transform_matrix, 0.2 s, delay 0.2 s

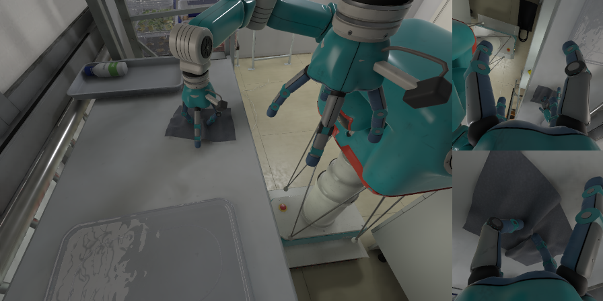R 544 -36 928, 0 0 -100, 99 -16 0, 22, tips 0 -18 120, 94 0 110, 0 18 120, -92 0 112. L 361 197 1115, 0 0 -100, 50 87 0, 126, tips 0 72 123, 72 0 123, 0 -72 123, -72 0 123. Camera 523 410 1328, -6 -64 -77, -99 12 -2
right matrix: 0.159 0.987 0.004 0.544 0.987 -0.159 -0.001 -0.036 0.000 0.004 -1.000 0.928; gripper: 0.022; thumb: 0.000 -0.018 0.120; index: 0.094 0.000 0.110; middle: 0.000 0.018 0.120; ring: -0.092 0.000 0.112
left matrix: -0.867 0.498 -0.001 0.361 0.498 0.867 -0.004 0.197 -0.002 -0.004 -1.000 1.115; gripper: 0.126; thumb: 0.000 0.072 0.123; index: 0.072 0.000 0.123; middle: 0.000 -0.072 0.123; ring: -0.072 0.000 0.123

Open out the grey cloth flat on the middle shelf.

right matrix: 0.159 0.987 0.002 0.544 0.987 -0.159 -0.002 -0.036 -0.002 0.003 -1.000 0.926; gripper: 0.044; thumb: 0.000 -0.030 0.124; index: 0.096 0.000 0.109; middle: 0.000 0.027 0.123; ring: -0.097 0.000 0.108
left matrix: -0.867 0.498 -0.001 0.361 0.498 0.867 -0.004 0.196 -0.001 -0.004 -1.000 1.114; thumb: 0.000 0.073 0.122; index: 0.073 0.000 0.124; ring: -0.073 0.000 0.124
